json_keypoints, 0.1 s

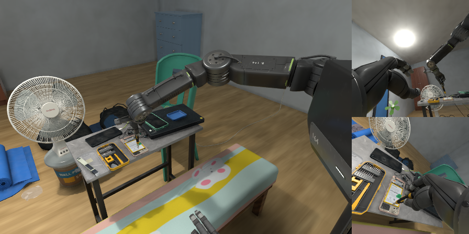R 669 -291 106, -2 -8 -100, 47 -88 6, 6, tips 12 30 104, 20 48 104, 5 49 104, -9 36 47, -18 35 42. L 399 81 110, 54 -82 -19, -42 -7 -90, 40, tips 13 -13 104, 20 -66 105, 5 -66 105, -9 -34 56, -18 -33 50. Camera 416 414 602, 11 -86 -50, -99 -13 0
{"right": {"points": [671.3, -281.4, 225.7, 662.8, -279.6, 105.3, 674.7, -302.3, 106.8], "thumb": [12.3, 30.0, 103.9], "index": [20.1, 47.7, 104.5], "middle": [5.1, 48.7, 103.8], "ring": [-8.8, 36.3, 47.0], "little": [-18.4, 35.2, 42.4]}, "left": {"points": [333.4, 179.2, 133.5, 385.9, 79.2, 82.9, 411.5, 83.2, 137.5], "thumb": [12.6, -12.9, 104.5], "index": [20.0, -66.1, 105.0], "middle": [5.0, -65.7, 105.4], "ring": [-8.5, -33.6, 55.6], "little": [-18.1, -33.0, 50.0]}}

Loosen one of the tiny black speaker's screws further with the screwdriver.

{"right": {"points": [671.3, -280.9, 225.5, 663.8, -281.7, 105.3, 673.2, -299.3, 106.5], "thumb": [15.0, 47.0, 97.4], "index": [18.6, 39.3, 101.5], "middle": [5.0, 39.9, 99.3], "ring": [-9.1, 35.7, 46.8], "little": [-18.1, 35.2, 42.4]}, "left": {"points": [333.7, 179.2, 133.5, 386.2, 79.3, 82.8, 411.8, 83.3, 137.2], "thumb": [12.7, -12.9, 104.5], "index": [20.0, -66.4, 105.5], "middle": [5.0, -65.8, 105.5], "ring": [-8.6, -34.0, 55.0], "little": [-17.9, -33.0, 50.0]}}
